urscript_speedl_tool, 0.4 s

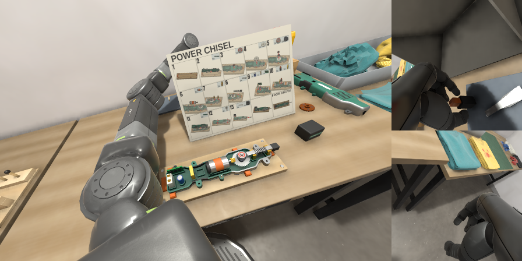R 438 228 -106, 7 100 -6, 67 0 74, 18, tips 15 24 124, 15 70 125, 6 43 74, -10 41 66, -22 39 59. L 51 336 611, 25 94 22, -65 0 76, 15, tips 15 -26 124, 15 -68 125, 7 -43 74, -10 -40 66, -22 -39 59. Base. Head 54 39. Camera 381, -11 71 70, 99 16 0

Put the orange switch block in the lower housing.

speedl(in_tool([0.000, 0.000, 0.000, 0.00, 0.00, 0.00]), a=5) # right
rq_move(209) # right
set_thumb([0.000, 0.000, 0.000]) # right
set_index([0.000, 0.000, 0.000]) # right
set_middle([0.000, 0.000, 0.000]) # right
set_ring([0.000, 0.000, 0.000]) # right
set_little([0.000, 0.000, 0.000]) # right
speedl(in_tool([0.004, 0.000, 0.011, 0.00, 0.00, 0.00]), a=5) # left
rq_move(227) # left
set_thumb([0.000, -0.008, -0.001]) # left
set_index([0.000, 0.008, -0.001]) # left
set_middle([0.000, 0.000, 0.000]) # left
set_ring([0.000, 0.000, 0.000]) # left
set_little([0.000, 0.000, 0.000]) # left
set_base([0.000, 0.000, 0.000])
set_head([0.00, 0.00])
